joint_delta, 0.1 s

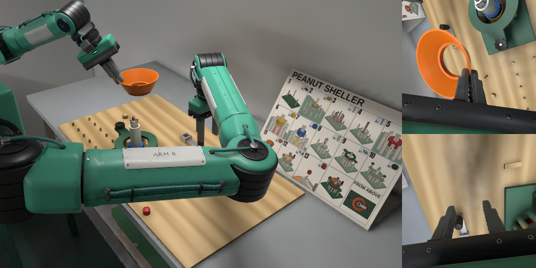R joints 80 37 -76 93 -98 98 -28, 631 -190 132, 0 0 -100, -99 14 0, 45. L joints 79 39 -61 122 77 -88 -57, 538 84 252, 35 -35 -87, -61 61 -50, 3. Torso joints 631. Camera -71 -777 723, 63 55 -54, 66 -75 1

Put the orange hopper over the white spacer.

R499500499500499498500500 L510468490537492484567497 T502
